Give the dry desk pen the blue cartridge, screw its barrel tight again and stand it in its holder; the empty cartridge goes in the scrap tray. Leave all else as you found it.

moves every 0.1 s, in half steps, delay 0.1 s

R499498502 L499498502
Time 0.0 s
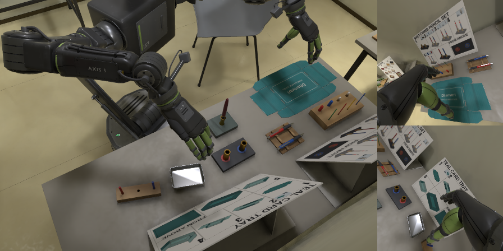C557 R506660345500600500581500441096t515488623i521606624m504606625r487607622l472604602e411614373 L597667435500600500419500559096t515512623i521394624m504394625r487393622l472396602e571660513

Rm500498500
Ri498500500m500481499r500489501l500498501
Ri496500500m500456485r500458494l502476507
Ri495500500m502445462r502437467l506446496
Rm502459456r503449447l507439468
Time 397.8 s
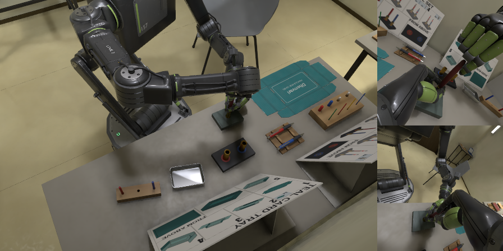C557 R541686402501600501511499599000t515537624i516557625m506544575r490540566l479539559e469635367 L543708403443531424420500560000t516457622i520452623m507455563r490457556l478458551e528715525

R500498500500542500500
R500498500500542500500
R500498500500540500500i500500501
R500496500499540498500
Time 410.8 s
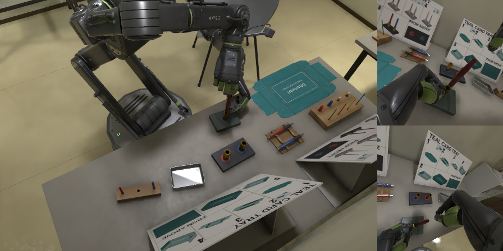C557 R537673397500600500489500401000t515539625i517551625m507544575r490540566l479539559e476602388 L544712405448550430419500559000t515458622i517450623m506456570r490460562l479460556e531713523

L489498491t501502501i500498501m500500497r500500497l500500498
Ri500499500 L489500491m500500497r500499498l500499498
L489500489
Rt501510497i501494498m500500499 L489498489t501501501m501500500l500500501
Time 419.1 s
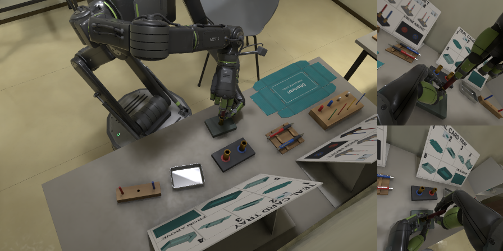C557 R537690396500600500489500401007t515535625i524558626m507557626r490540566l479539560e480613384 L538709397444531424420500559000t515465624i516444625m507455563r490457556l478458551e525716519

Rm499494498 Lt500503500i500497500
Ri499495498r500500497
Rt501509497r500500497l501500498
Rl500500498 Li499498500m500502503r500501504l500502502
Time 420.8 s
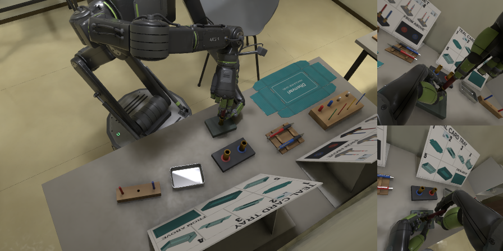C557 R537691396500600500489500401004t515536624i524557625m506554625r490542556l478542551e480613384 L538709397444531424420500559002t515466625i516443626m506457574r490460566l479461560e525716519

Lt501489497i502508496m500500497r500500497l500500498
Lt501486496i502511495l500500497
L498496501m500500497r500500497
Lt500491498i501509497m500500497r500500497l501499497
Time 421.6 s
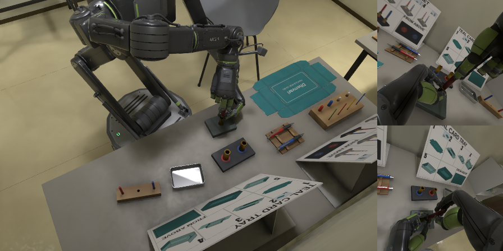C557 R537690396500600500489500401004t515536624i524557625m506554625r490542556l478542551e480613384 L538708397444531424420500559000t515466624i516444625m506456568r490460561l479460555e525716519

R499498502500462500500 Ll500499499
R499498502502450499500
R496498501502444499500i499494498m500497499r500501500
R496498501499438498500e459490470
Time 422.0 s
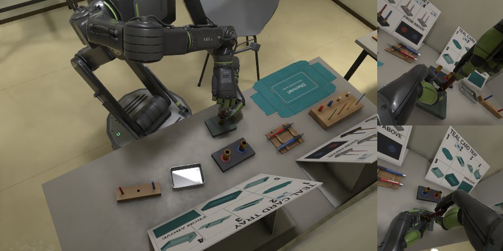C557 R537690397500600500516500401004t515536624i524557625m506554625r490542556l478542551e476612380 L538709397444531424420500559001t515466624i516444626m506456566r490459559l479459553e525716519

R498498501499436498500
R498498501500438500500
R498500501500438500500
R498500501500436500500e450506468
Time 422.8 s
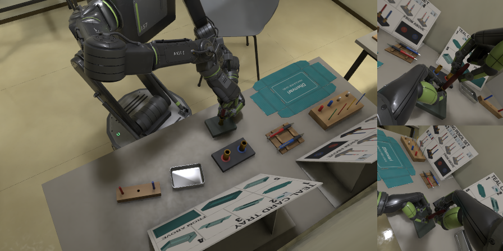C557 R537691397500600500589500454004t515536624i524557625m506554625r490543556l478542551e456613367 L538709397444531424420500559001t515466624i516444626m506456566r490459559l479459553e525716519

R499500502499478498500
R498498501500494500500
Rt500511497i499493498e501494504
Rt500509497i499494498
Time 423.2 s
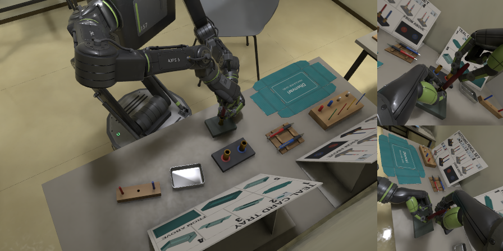C557 R537691396500600500596500472004t515536624i523557625m506554625r490543556l478542551e452615365 L538709397444531424420500559001t515466624i516444626m506456566r490459559l479459553e525716519

hold
hold
R499498502
hold
R499496502
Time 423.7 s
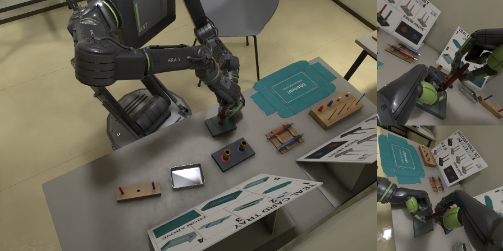C557 R537691396500600500596500471004t515536624i524557625m506554625r490543556l478542551e452614365 L538709397444531424420500559001t515466624i516444626m506456566r490459559l479459553e525716519

R499494502
R499494502
R499492502 Lt500494498i500504498r500499500
hold
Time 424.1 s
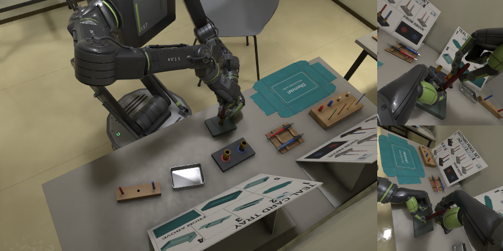C557 R536690397500600500596500471004t515536624i524557625m506554625r490543556l478542551e452614365 L538708397444531424420500559001t515466624i516444626m506456566r490459559l479459553e525716519

hold
hold
R499492502t500511497i499493498 L498496501
R498486501t500512496i499492497m500496498 L498494501t500493498
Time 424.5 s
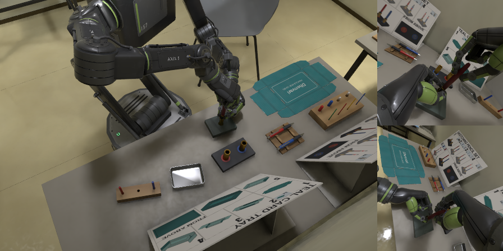C557 R536690397500600500596500471004t515536624i524557625m506554626r490543556l478542551e452613365 L538708397444531424420500559001t516466624i516444625m506456566r490458559l479459553e525716519

R498484501t500513496 L499492502t501492498i501505499r499500499
R501484502i498492497m500495498 L499492502t500491497i501506498m500499498r499499498l500500499
R501484502 L499494502t500490497i501508497
R501486502 L499494502t499489497i501509497m500499497r500499498l500499498
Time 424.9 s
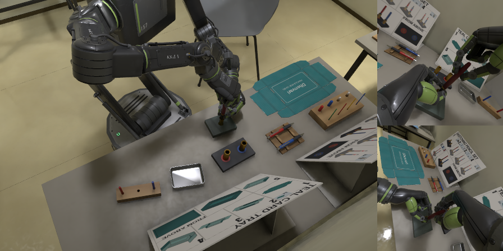C557 R536687396500600500596500471004t515536624i524557625m506554626r490543556l478542551e451612365 L538706397444531423420500559000t517465624i516444625m506456565r490458558l479459553e525716518

R499482502 L499494502t500488496i502510496
R499482502 L499494502t499488496r500499498
R499484502 L497496503
R501488502 L499494502
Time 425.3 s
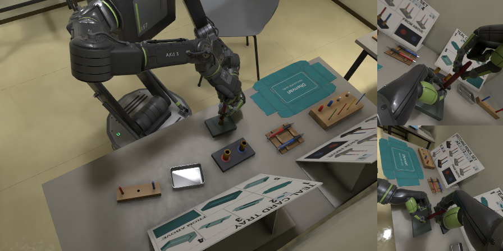C557 R536685397500600500596500471004t515536624i524557625m506554626r490543556l478542551e451611366 L538705397444531424420500559000t517464624i517444625m506455563r490457556l478458551e525716518

R501490502
hold
hold
R499496502500488500500 L498500501
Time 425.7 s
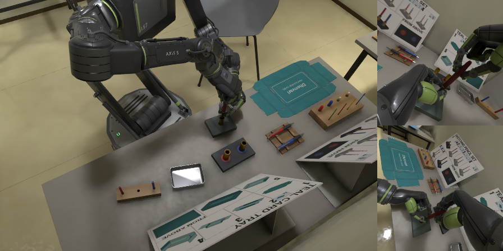C557 R537684397500600500596500471004t515536624i524557625m506554626r490543556l478542551e450611366 L538704397444531423420500559000t517464624i517444625m506455563r490457556l478458551e525716518

R499496502500474500500 L498498501
R498496501500460500500e481508491
R498496501500450500500 L500498500
R498496501502444499500
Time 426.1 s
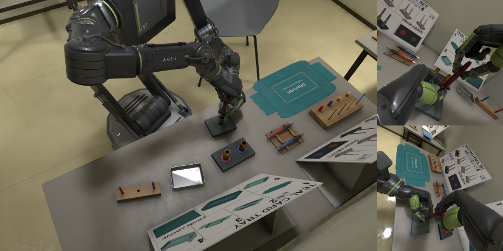C557 R536684397500600499600500494004t515536624i524557625m506554626r490543556l478542551e448612364 L538704397444531424420500559000t517464624i517444625m506455563r490457556l478458551e525716518

R499498502502438499500t502512496
R499498502500436500500 L499498502
R498498501500436500500
R498496501500434500500 Lt498491497i501509497
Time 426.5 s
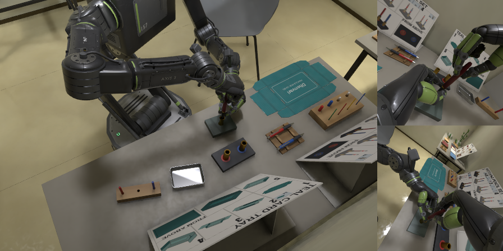C557 R536684397500600500592500539004t515536624i524557625m506554626r490543556l478542551e445620361 L538703397444531424420500559000t517464624i517444625m506455563r490457556l478458551e525716518

R499496502500436500500 Lt497495499i500506499
R499498502500438500500e532534502 Lt497496499i500504499m500500501r500501501l500501501
R499498502500444500500 Lt498495498i501506498
R501496504499452498500 Lt499495498i501505498m500501502
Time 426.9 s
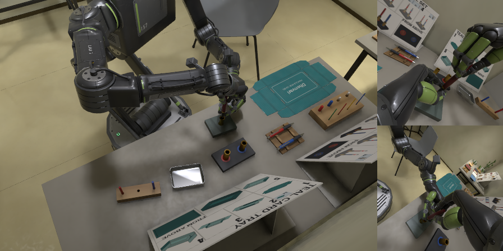C557 R536684396500600500564500577004t515536624i524557625m506553626r490543556l478542551e450630360 L538703397444531424420500559001t515465624i516444625m506455563r490457557l478458551e525716518

R501498504499462498500 Lr500500501l501500501
R499498502500478500500
Lt499495499i500504499m500500501r500500501
Ll500500501
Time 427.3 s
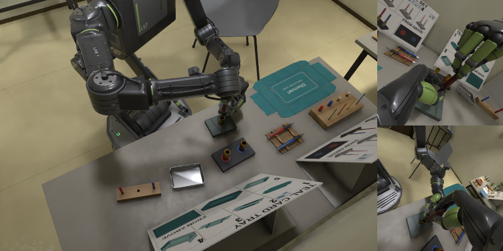C557 R536684397500600501544499590004t515536624i524557625m506553626r490543556l478542551e455634361 L538704397444531424420500559000t515465624i516444625m506456565r490458558l479459552e525716518

hold
R501498502498498501500 Lm500500501
R501500502498488501500 L501502502
R499500502500478500500 L501504502
R499502502500470500500e525504510 L498504501
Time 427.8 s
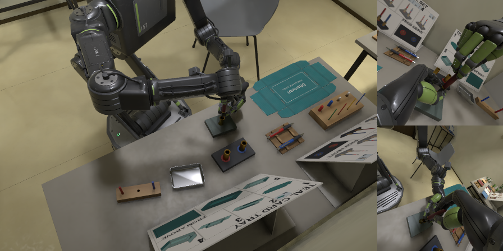C557 R536684396500600500541500591004t515536624i524557625m506553626r490543556l478542551e456634361 L538704397444531424420500559000t515465624i516444625m506456566r490458558l478459553e525716518

R499504502500464500500 L498506499
R501506502500462500500 L499508498r500501501
R501508502500462500500 L500508500t500494498i501505498
R499506502500464500500 L499506502t500495499
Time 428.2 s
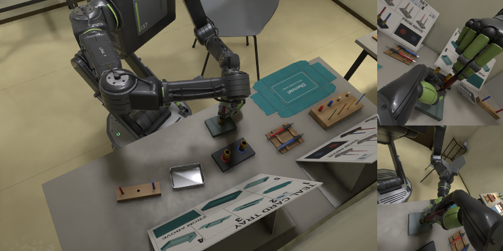C557 R537686396500600500516499599004t515536624i524557625m506553626r490543556l478542551e463636364 L538705396444531424420500559000t515465624i516444625m506456566r490458559l478459553e525715518

R499506502498464501500 L499508502i501504499
R501506502498462501500e537502523 L498508501
R501506502500462500500 L500506500
R500504500500462500500 L501504502
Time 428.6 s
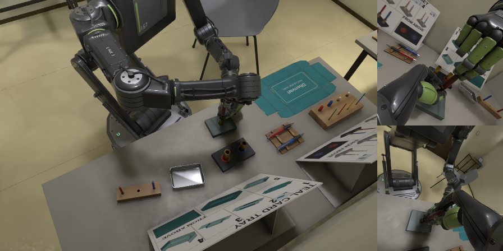C557 R537688396500600500487500599004t515536624i524557625m506553626r490543556l478542551e470638368 L538708396444531424420500559000t516465624i516444625m506456566r490459559l478459553e525716518

R498502501498462501500 L501502502
R498500501498456501500
R500498500500450500500e540496535
R501498502500448500500
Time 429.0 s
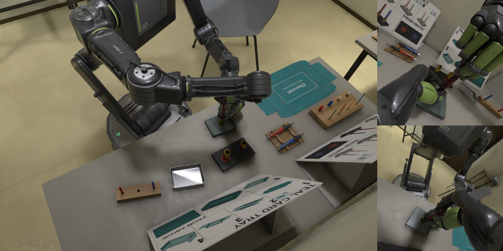C557 R537689396500600500457500590003t515536624i524557625m506553626r490543556l478542551e477639373 L538709396444531424420500560000t516465624i517444625m506456566r490459559l478459553e525716519

R499496502498450501500
R499496502498460501500 L499498502
R499498502498470501500 Lt499494498
R496498501500484500500 Lt499492497i500505498m500500499r500499499
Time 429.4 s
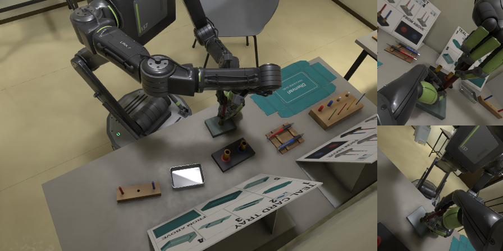C557 R537689396500600500428500569004t515536624i524557625m506553626r490543556l478542551e484638380 L538709396444531424420500559000t516465625i517444625m506456566r490459559l478459553e525716518

Lt499494498i500504498
R498498501t500512496i498491496m500497498
L501498502t499493498i501506498
Lt500495499i501505499l500500499
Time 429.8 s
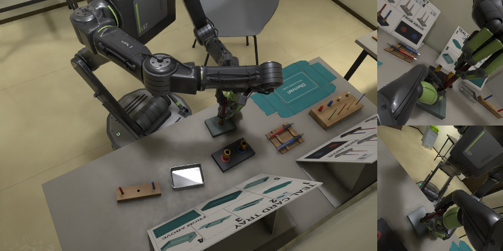C557 R537689396500600501423500564003t515536624i524557625m506553625r490543556l478542551e485638381 L537709396444531424420500559000t516465624i516444625m506456566r490458559l478459553e525716518

Lt500498500i500502500l500500499
Lt500501500i500499500l500500501
Lt500503500i500496500l500500501
hold
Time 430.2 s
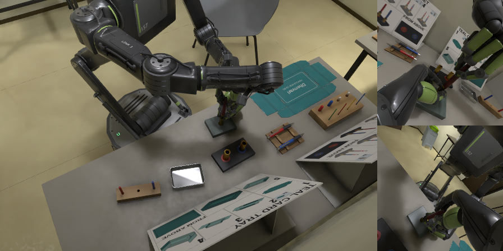C557 R537689396500600500423500564003t515536624i524557625m506553625r490543556l478542551e485638381 L538709397444531424420500559001t516466625i516444625m506456566r490458558l478459553e525716518

hold
Li499499500
Li499498500m500500502r500501502l501501502
Lt499500500m500499504r500502503l501502503
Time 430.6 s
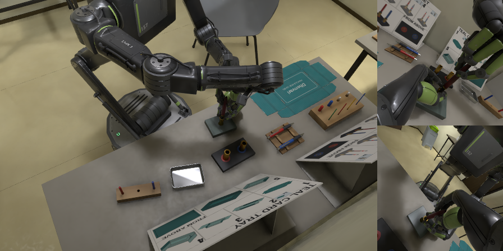C557 R537689396500600500423500564003t514536624i524557625m506554625r490543556l478542551e485638381 L538709397444531424420500559005t516468624i516440625m507456566r490458558l478459554e525716519

R498504501 L499496502m500500504r500501503l500500503
R497508503 L499496504i500499500m500499504l500500503
R497506503 Lm500500502r500500502l500500502
Lm500500502r500500502
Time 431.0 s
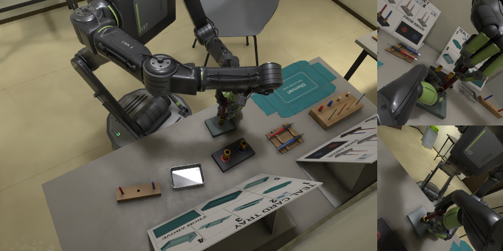C557 R537690397500600500423500564003t514536624i524557625m506554625r490543556l478542551e485639380 L538709397444531424420500559007t515468624i516438625m507455570r490459562l478460557e525716519

Lm500500502r500500502l500500501
R498498501 Lr500500502
R498500501t502509497i498494498m500497499 Lm500500502r500500502l501500501
Rt501503499i499498499m500499499 Lr500501502l501501501
Rt500499500i500501500m500501500
Rt500497500i501503500m500503500 Lm500501501
